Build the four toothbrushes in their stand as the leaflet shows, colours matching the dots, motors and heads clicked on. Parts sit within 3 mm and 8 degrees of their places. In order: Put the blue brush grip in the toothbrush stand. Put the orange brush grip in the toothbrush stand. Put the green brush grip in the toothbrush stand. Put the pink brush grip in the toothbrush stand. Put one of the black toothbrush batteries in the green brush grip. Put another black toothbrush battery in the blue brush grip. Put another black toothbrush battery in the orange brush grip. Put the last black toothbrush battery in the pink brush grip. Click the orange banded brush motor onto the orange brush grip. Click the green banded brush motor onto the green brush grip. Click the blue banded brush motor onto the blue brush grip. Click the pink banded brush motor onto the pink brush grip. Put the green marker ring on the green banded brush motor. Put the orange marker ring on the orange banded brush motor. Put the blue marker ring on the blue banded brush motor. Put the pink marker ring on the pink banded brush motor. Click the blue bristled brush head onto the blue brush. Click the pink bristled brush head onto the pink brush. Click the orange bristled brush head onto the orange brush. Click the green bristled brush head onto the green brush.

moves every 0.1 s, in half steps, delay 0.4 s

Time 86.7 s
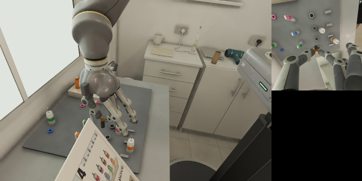C536 R485594343506600497590493456008t500482675i530600674m500514678r470601674e541451365

R493490602500522500500
R491492601500522500500
R493496602502522499500
R493498602502522499500
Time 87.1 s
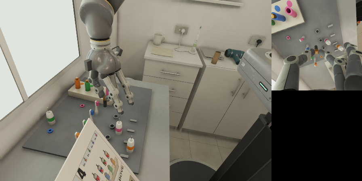C536 R484590365505600496581493441008t500482675i530595676m500514678r470597675e547449376

R493498591500522500500
R495502577500518500500
R496508554500512500500
R498512529
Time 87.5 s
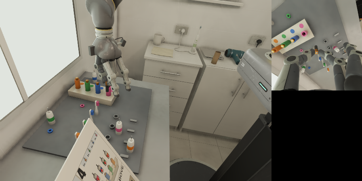C536 R482589390505600495568493427008t500482675i530594676m500514678r470596676e550452386

R499512512503502501500
R499508503
R501504497
hold
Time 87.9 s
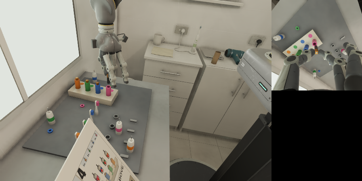C536 R481590403505600494560492421008t500482675i530594676m500514678r470596676e551456392

R500500500
hold
hold
hold
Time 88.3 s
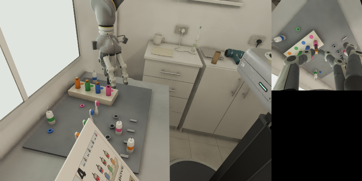C536 R481591403504600495560493420008t500482675i530594676m500514678r470596676e550456391

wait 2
R500504500
R499510498
R499514498
R500516500
R500512500
R500508500
R500506500
